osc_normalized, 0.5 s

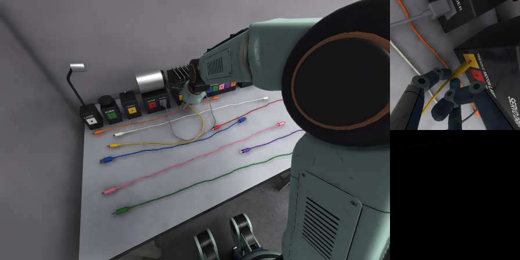R 604 15 49, 57 3 -82, 50 -81 32, 12, tips 0 -14 148, -18 -10 95, -6 4 146. Base. Camera 89 181 466, 62 -24 -75, -37 -93 0

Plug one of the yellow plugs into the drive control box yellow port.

[0.000, 0.000, 0.000, 0.000, 0.000, 0.000, 0.89, 0.000, 0.000, 0.000, 0.000, 0.000, 0.000, 0.020, -0.016, -0.012, 0.000, 0.000, 0.000]
